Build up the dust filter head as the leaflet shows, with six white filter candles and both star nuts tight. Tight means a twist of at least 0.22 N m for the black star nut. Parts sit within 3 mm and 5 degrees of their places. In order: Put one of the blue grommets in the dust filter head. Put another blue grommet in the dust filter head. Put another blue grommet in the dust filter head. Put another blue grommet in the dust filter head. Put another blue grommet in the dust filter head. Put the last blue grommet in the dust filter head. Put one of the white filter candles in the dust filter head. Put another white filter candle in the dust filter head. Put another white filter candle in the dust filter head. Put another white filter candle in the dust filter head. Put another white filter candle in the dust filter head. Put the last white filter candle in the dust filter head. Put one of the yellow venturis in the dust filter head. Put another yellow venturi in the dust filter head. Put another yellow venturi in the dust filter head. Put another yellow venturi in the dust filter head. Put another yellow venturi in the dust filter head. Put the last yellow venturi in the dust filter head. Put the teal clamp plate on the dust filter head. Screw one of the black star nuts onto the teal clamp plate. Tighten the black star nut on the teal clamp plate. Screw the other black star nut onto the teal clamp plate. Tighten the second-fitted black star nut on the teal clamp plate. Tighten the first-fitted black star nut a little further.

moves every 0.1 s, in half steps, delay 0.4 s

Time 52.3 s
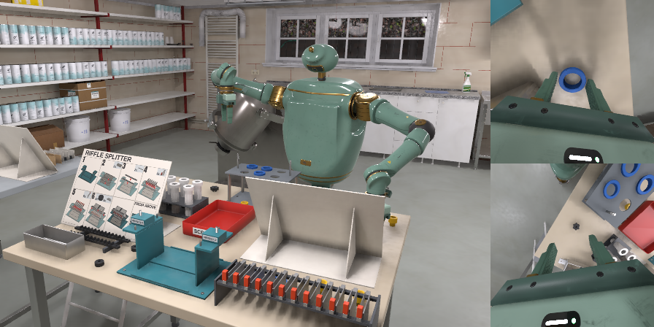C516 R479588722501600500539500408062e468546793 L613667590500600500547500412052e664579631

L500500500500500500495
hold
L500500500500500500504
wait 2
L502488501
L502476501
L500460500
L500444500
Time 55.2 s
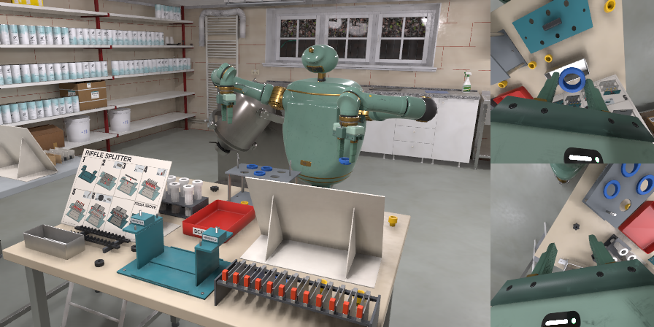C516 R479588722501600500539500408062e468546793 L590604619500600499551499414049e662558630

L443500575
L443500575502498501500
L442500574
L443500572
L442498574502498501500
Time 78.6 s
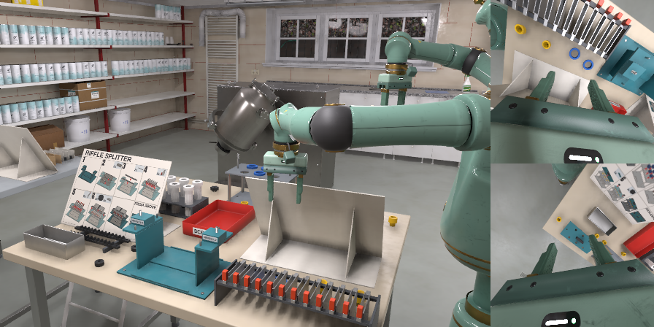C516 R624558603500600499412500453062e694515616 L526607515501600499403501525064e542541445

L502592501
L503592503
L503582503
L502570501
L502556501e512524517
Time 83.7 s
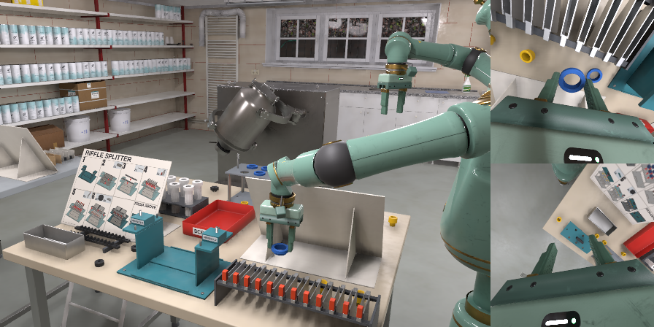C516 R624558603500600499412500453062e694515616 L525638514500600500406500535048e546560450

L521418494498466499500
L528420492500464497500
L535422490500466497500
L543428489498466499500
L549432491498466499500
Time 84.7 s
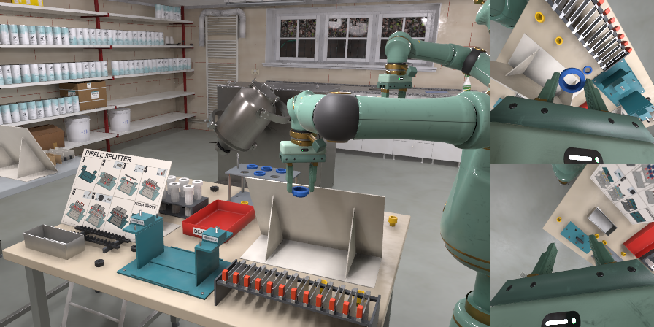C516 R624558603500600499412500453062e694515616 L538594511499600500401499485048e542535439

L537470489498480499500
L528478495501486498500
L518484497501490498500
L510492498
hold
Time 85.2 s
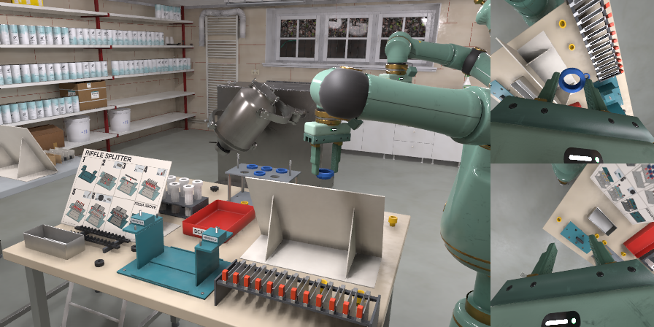C516 R624558603500600499412500453062e694515616 L552582507499600500409499458048e544524436

hold
hold
B500505506
B501512516
B502520527
B502529538
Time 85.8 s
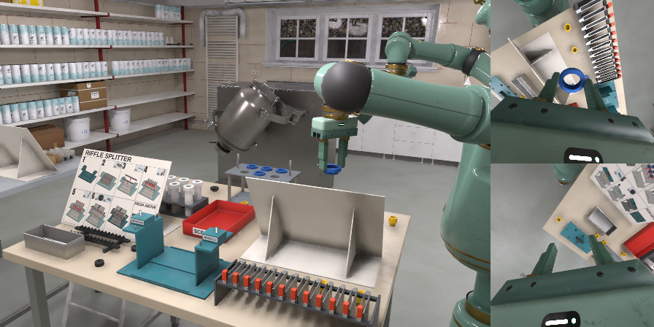C516 R624558603500600499412500453062e694515616 L556579507500600500412500453048e544521435

B503536547
B503542556
B502548564
B502552569
B503554572
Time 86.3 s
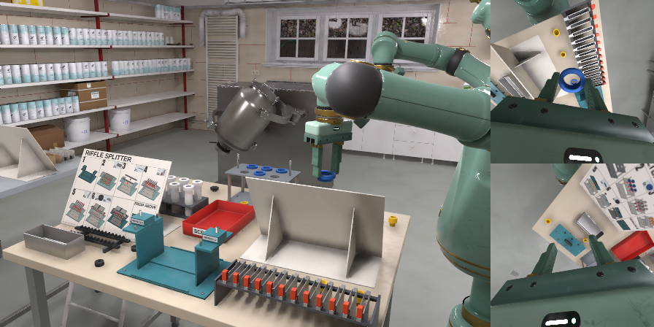C516 R610558593500600499416500446062e678515611 L549579492500600500416500446048e543521419

B503556575
B502557576
B502557574
B503553570
L504498501 B503550567
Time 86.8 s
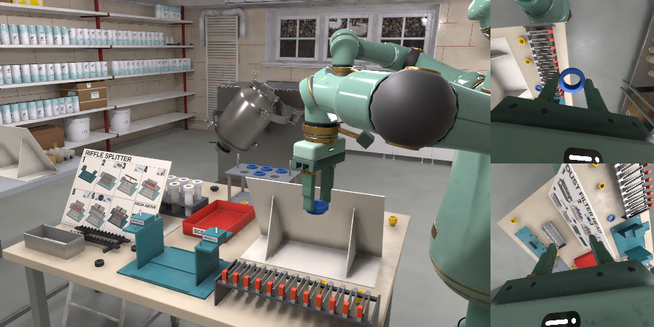C516 R565558549501600499434500425062e631515590 L534579436500600500434500425048e548521370

B502544559
B502538551
B503532542
B502524532
B501516521
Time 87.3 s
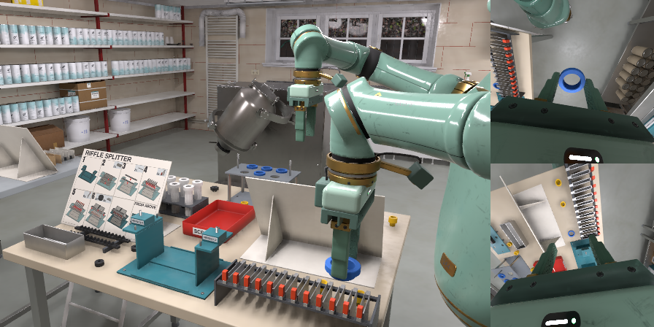C516 R537558501501600500454500411062e587515552 L535579383500600501455501411048e568521318

B501508510
hold
hold
hold
hold
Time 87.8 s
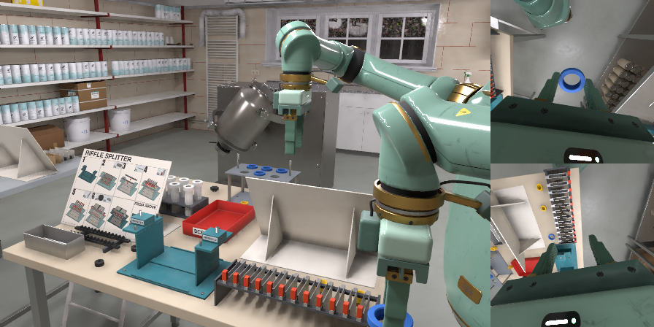C516 R526558470501600500468500405062e568515528 L542579353500600501468501405048e583521294

hold
hold
hold
hold
hold
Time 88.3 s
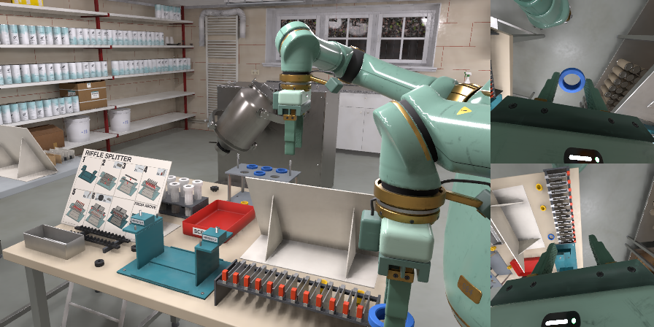C516 R526558469501600500468500405062e568515528 L542579353500600500468500405048e584521293

R499504507500502500505
R495512519500504500500
R490518534500506500500
R487524547500510500497
R483532558500512500500
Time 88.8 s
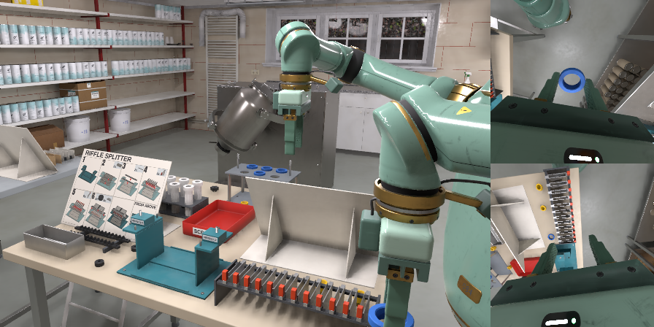C516 R526558470501600500468500405062e568515528 L542579353500600500468500405048e584521293

R481538570500514500500
R480542574502516501500
R480542574502516501500
R480542574500514500500
R479540573502514501500
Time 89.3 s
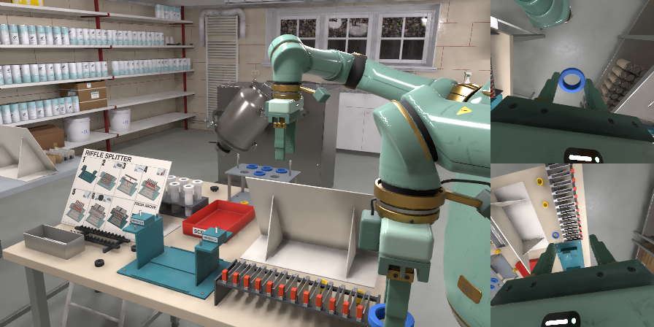C516 R523564480501600499461500408064e572519533 L542579353500600500468500405048e584521293

R479542573502516501500
R478542570502516501500
R481548567500516500500
R480554562500514500500
R483560556502514501500
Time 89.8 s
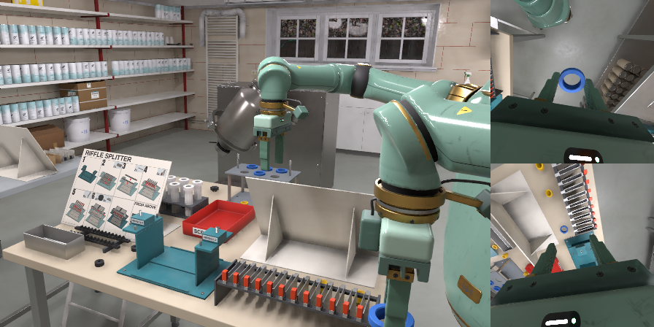C516 R516577503501600500447500415064e578526539 L542579353500600500468500405048e584521293

R485566547502516501500
R487574538502516501500
R489582532502514501500
R494584523500508503500
R496584515500504503500
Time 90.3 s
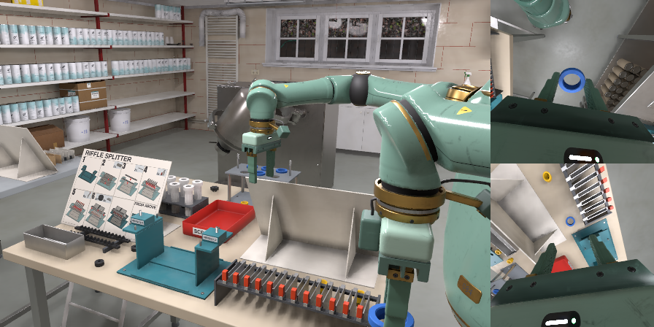C516 R511593520501600500435500424064e580531540 L542579353500600500468500405048e584521293

R498586509
R502586501
R501586496
R499588494
R498586496
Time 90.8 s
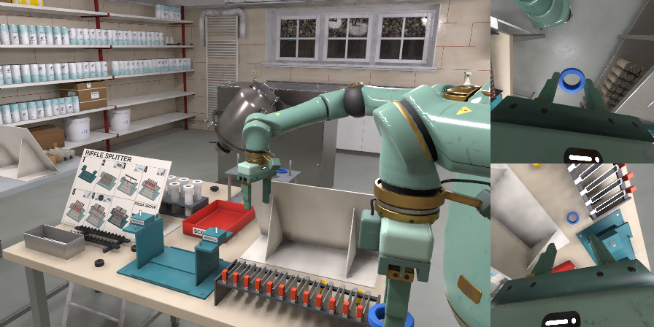C516 R508616528501600500428501430064e577539539 L542579353500600500468500405048e584521293

R498584496
R500578497
R501566498
R504552498
R503538497
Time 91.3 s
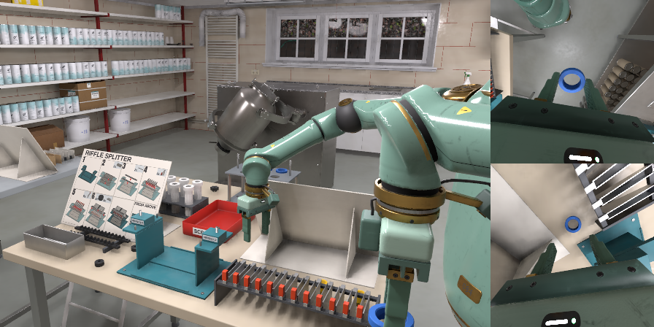C516 R508640528501600500428501430064e572549534 L542579353500600500468500405048e584521293

R501528496
R500518497
R498508499
hold
hold
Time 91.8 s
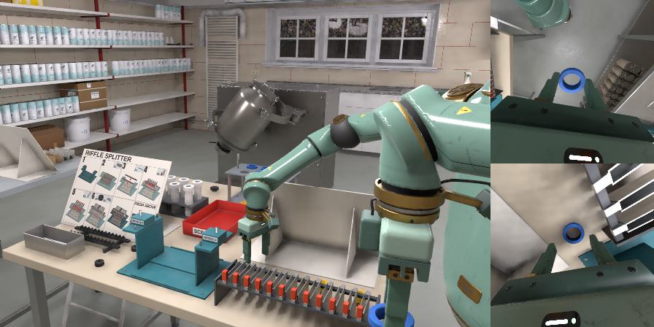C516 R509656528500600500428500430064e568559528 L542579353500600500468500405048e584521293

R500512500
R498528499
R498534496
R500532497
R500524497500500500500
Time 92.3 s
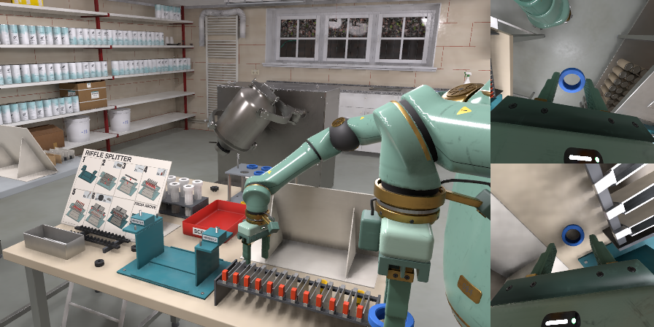C516 R508658528500600500428500430064e568561527 L542579353500600500468500405048e584521293

R503516497
R501506498
hold
hold
R500498500500500500495
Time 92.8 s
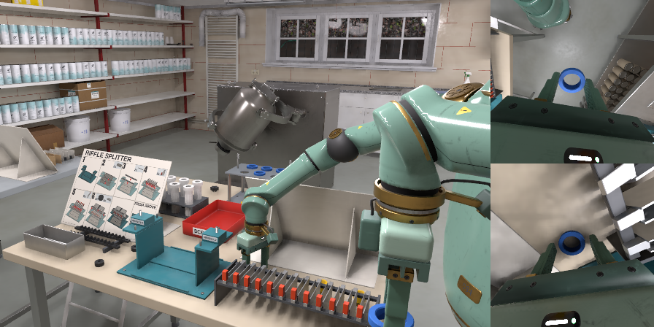C516 R508666527500600500428500430064e566567521 L542579353500600500468500405048e584521293

hold
R500500500500500500495
hold
R503500500500500500495
hold
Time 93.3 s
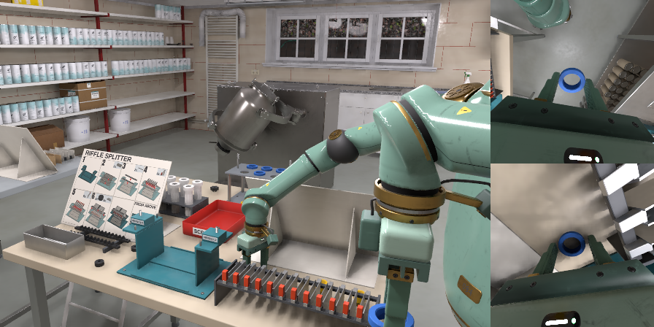C516 R508667527500600500428500430059e566568521 L542579353500600500468500405048e584521293

R500498500500500500495
hold
R500498500500500500495
hold
R502500501500500500504
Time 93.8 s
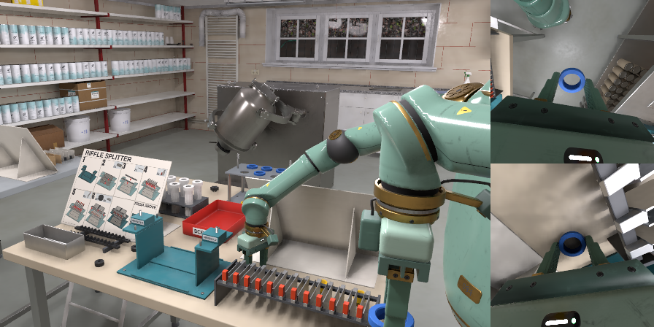C516 R508667527500600500428500430050e566568521 L542579353500600500468500405048e584521293

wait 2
R500488500
R500476500
R502460501
R502446501
R500430500e510446535
R501418498e513442534
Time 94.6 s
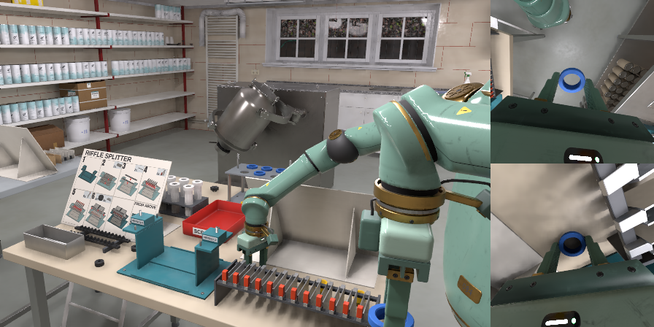C516 R508666527500600500428500430049e566567521 L542579353500600500468500405048e584521293

R501412498
R500410500
R501412498
R501412498
R500412500
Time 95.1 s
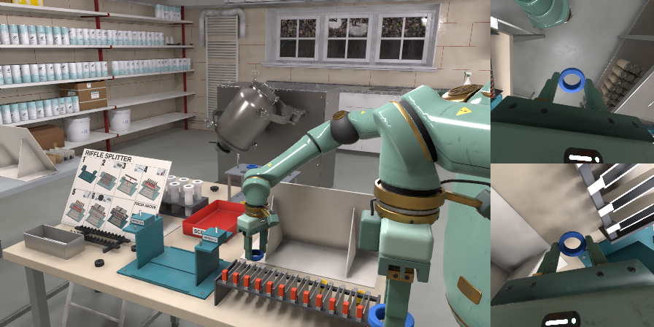C516 R508650527500600500428500430049e569555530 L542579353500600500468500405048e584521293

R500412500
R503414497498496499500
R503412490498492499500
R505414481501488498500
R509418474501486498500
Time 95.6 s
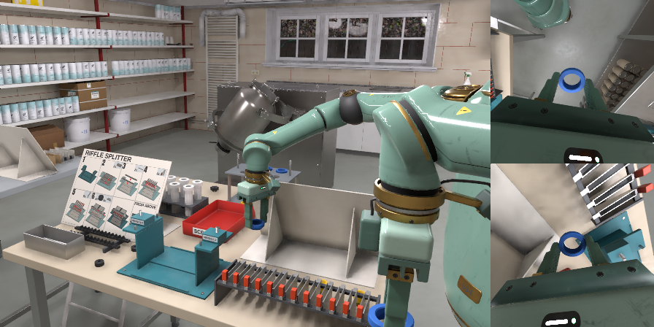C516 R508627527500600500428500430049e575543537 L542579353500600500468500405048e584521293

R513426459500486500500
R518436447498486499500
R521444437500484497500
R523450428500484500500
R525462422498484499500
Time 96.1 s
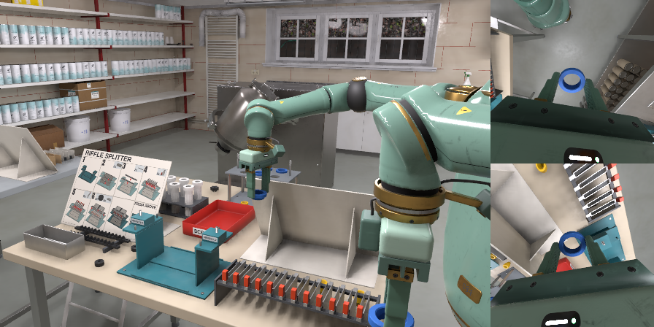C516 R509602523500600500434500425049e579535540 L542579353500600500468500405048e584521293

R528472419498484499500
R528478419498484499500e482484488
R526480418498484499500e477484484
R526484418500484500500e473488480
R528486419500486500500e472486477
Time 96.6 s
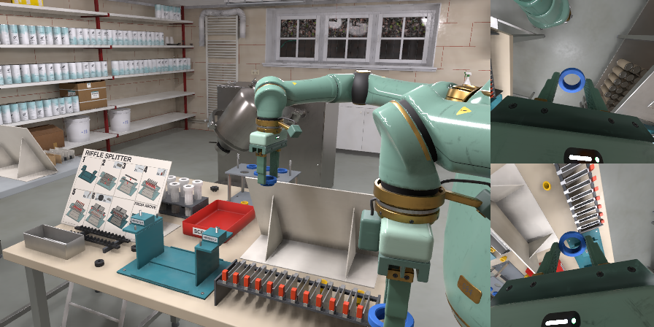C516 R515587505500600500446500416049e579530540 L542579353500600500468500405048e584521293

R527484424498486499500e471486476
R523484431498486499500
R518486440498488499500
R517492452498492499500
R510492466499494502500
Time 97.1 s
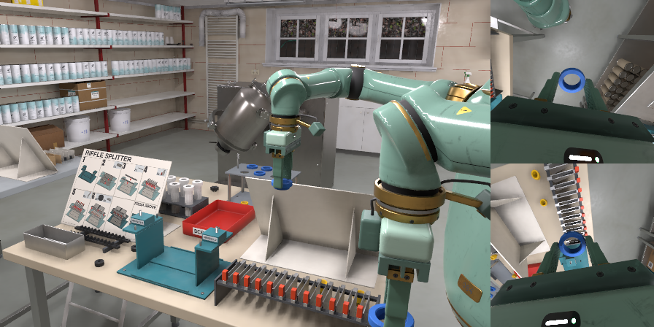C516 R523582483500600501459500409049e573526535 L542579353500600500468500405048e584521293

R507494479499496502500
R505496488500498500500
hold
hold
hold
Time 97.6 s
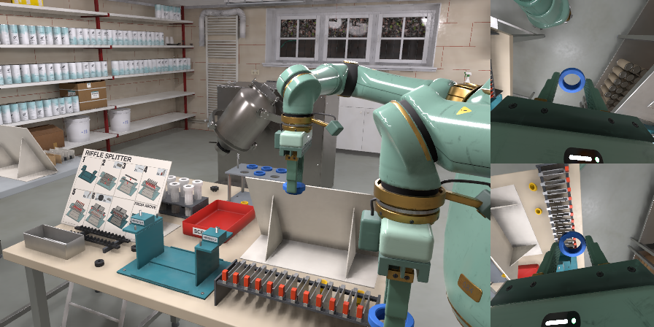C516 R527579468500600500468500405049e566524529 L542579353500600500468500405048e584520293

hold
B499498500
B497496500
B496494500
B494492500
B493490500
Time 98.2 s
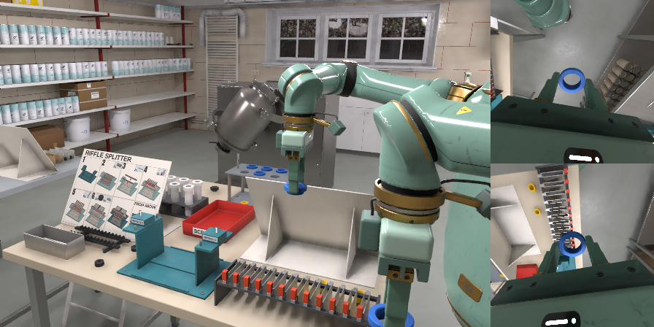C516 R528579466500600500469500405049e565524528 L542579353500600500468500405048e584520293

B492488500
B490486500
B489484500
B488483500
B486481500
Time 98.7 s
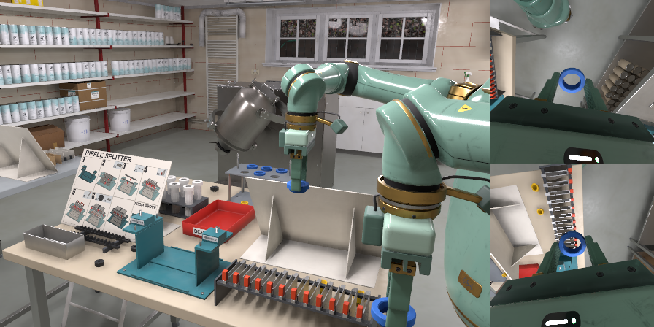C516 R530579470500600500468500405049e568524532 L545579357500600500468500405048e586520297

B484479499
B483477499
B483475500
B482474500
B481472500
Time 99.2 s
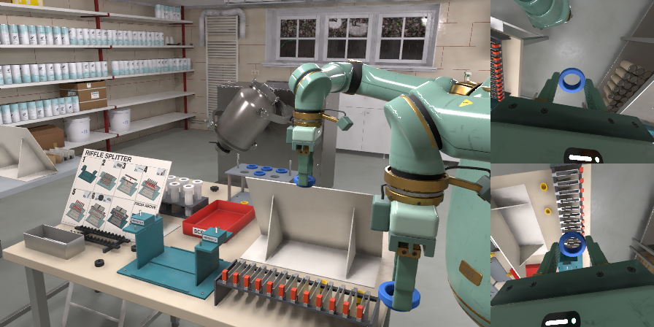C516 R535579480500600500468500405049e573524542 L550579367500600500468500405048e591520307

B479470500
B478470500
B478469500
B476467500
B475465499
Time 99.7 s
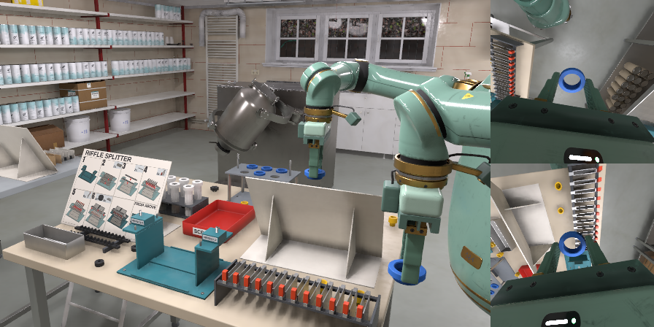C516 R544579495500600500468500405049e581524557 L558579382500600500468500405048e599520322

B475464499
B475464500
B474463500
B473462500
B472461500
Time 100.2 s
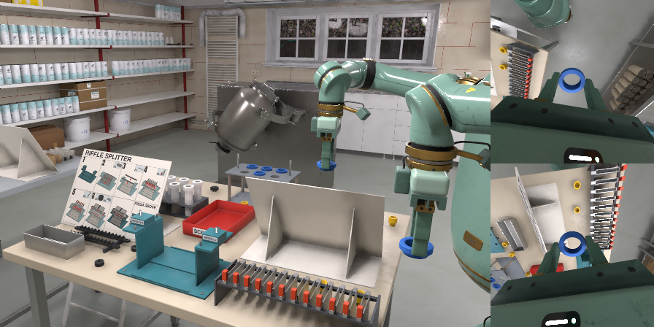C516 R555579515500600500468500405049e592524577 L569579401500600500468500405048e610520342

B472460499
B472460499
B471460500
B471460500
B471459500
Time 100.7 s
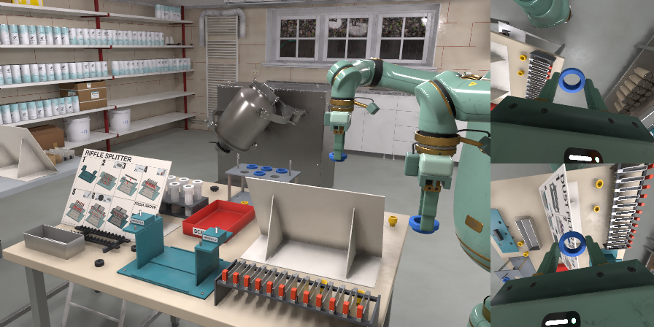C516 R566579535500600500468500405049e605524599 L580579421500600500468500405048e623520364

B471459499
B472460499
B472460500
B471459500
B471459500
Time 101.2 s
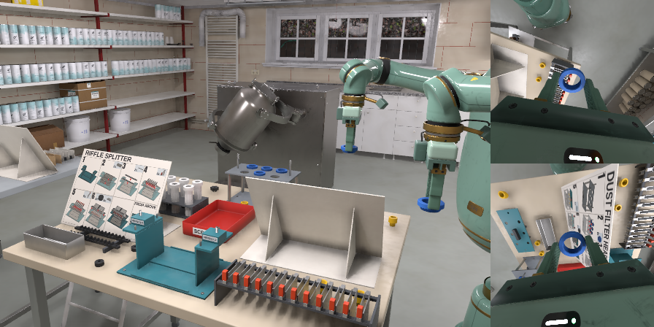C516 R581579561500600500468500405049e619524623 L595579448500600500468500405048e636520389

B472460500
B472461499
B472461499
B473462500
B474463500
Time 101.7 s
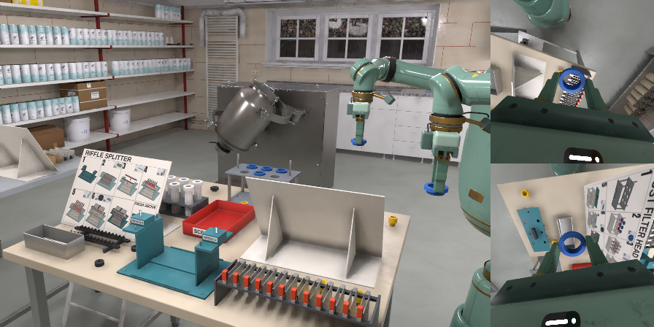C516 R594579586500600500468500405049e632524648 L608579473500600500468500405048e649520413

B474463500
B475465500
B476466499
B477467499
B477468500
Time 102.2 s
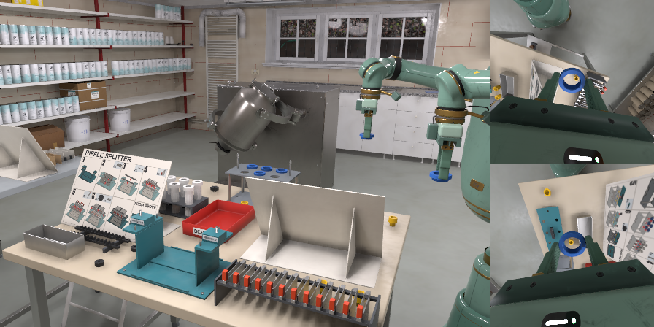C516 R607579609500600500468500405049e646524671 L621579496500600500468500405048e662520436

R500500500 B478469500
B479470500
B480472500
B482474500
B483476500
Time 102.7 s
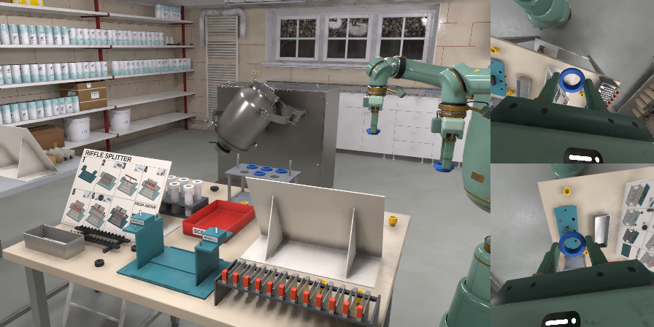C516 R619579630500600500468500405049e657524691 L632579516500600500467500405048e673520456

B484477500
B485478499
B486481499
B487483500
B489484500
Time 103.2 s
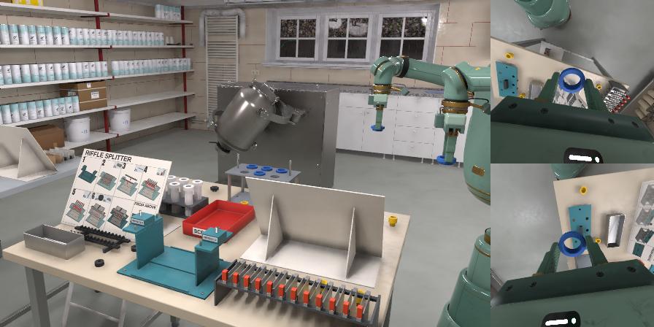C516 R628579646500600500468500405049e666524707 L642579532500600500467500405048e682520472

B490486500
B491488500
B493490500
B494492500
B496494500
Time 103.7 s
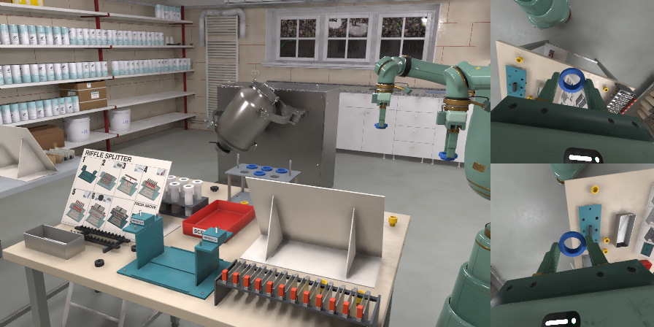C516 R634579657500600500467500405049e673524719 L648579543500600500467500405048e689520484

B497496500
hold
B499498502
B499495506
B498492511
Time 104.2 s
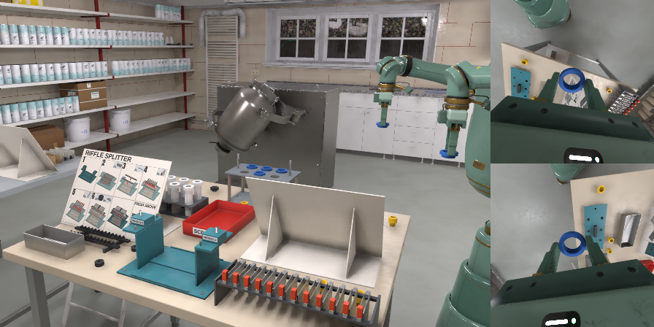C516 R638579663500600500467500405049e676524724 L651579549500600500467500405048e692520489

B496489517
B494485524
B493481530
B492477534
B491473539
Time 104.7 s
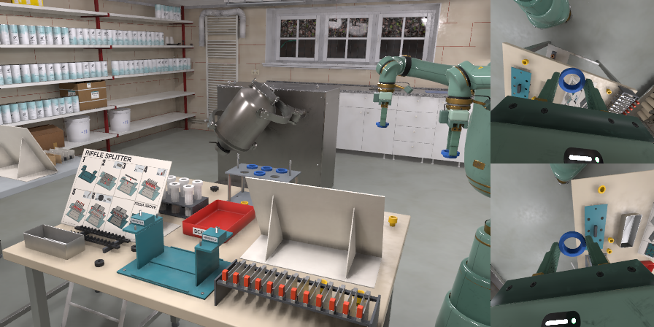C516 R637579663500600500469500405049e675524726 L653579550500600500469500405048e695520491

B490470545
B489467549
B489465553
B488463557
B487460560
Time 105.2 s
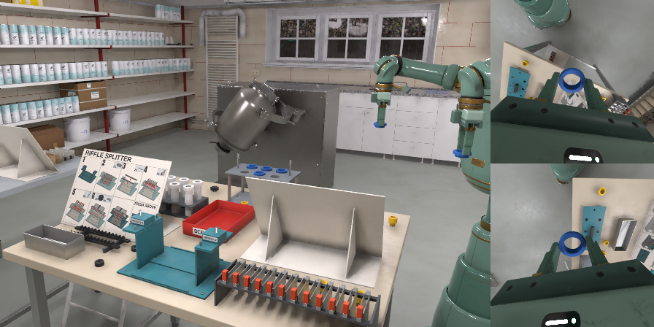C516 R634579662500600500481500402049e664524729 L663579551500600500481500402048e712520498

B487457563
B487456564
B486455567
B486455568
B485454569
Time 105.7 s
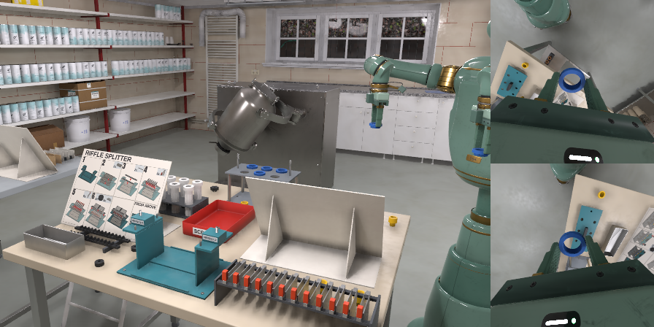C516 R629579659500600500502500400049e644524730 L681579557500600500502500400048e739520515

B485454568
B486453569
B486454568
B486455567
B486456565
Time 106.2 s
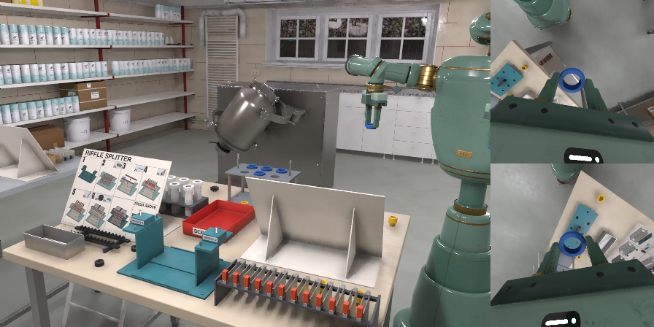C516 R623579654500600500527500404049e620524726 L700579569500600500527500404048e767520543

B487458563
B487460561
B488463556
B489465552
B489468548
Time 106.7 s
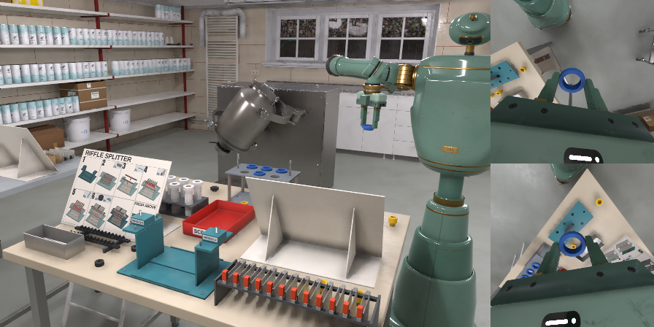C516 R619579648500600500551500414049e597524717 L715579585500600500551500414048e787520578

B490470545
B491473540
B492477534
B493481529
B495484524
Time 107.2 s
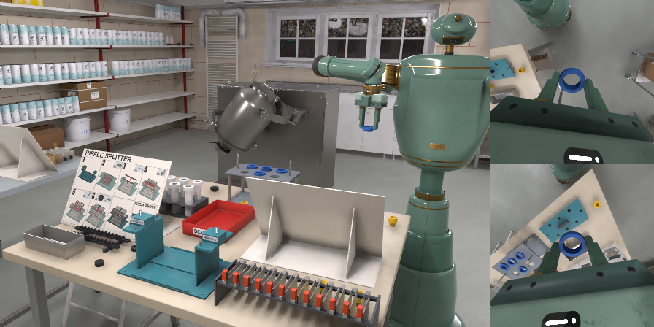C516 R617579642500600500569500427049e581524705 L724579601500600500568500427048e796520609

B496488518
B497492512
hold
B500498501
B500496500
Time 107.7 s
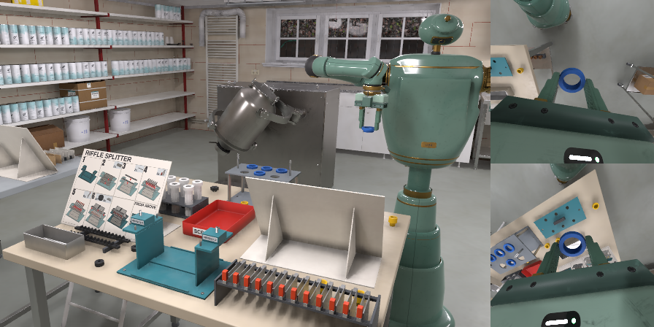C516 R617579638500600500577500436049e572524696 L728579611500600500577500436048e798520628

B499492500
B499488500
B499484500
B499480500
B499476500
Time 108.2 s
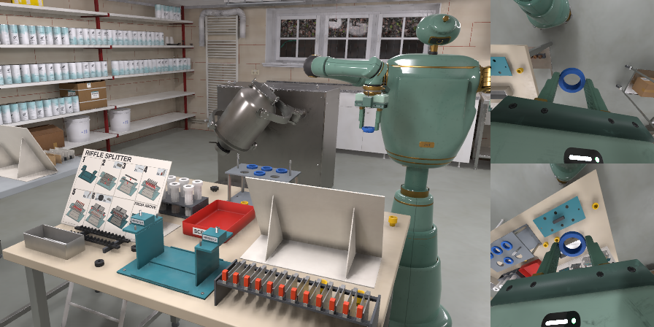C516 R616579638500600500579500438049e570524694 L728579613500600500579500438048e798520632

B498473500
B498469500
B498465500
B498462500
B498460500
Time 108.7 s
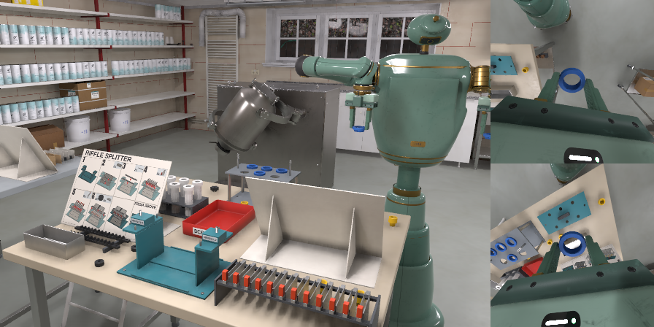C516 R607579641500600500579500438049e561524697 L718579616500600500579500438048e788520635

B497458501
B497454501
B497452500
B497450500
B497449500
